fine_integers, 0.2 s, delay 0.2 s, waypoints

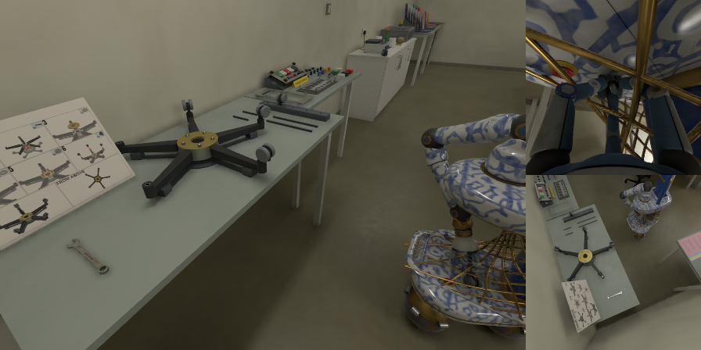R 22 53 312, -41 30 -86, -89 -35 30, 22, tips 0 -19 146, 17 9 147, -17 9 147. Base. Camera 303 1103 1296, 50 -66 -56, -81 -58 -3
2222,5253,31195,-24448,17890,8236,2247,0,-1918,14627,1659,937,14672,-1703,945,14700,0,0,0

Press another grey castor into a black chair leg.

2154,5421,31533,-24146,18875,7817,2901,0,-2285,14686,2025,1145,14672,-1903,1095,14700,74,-31,4
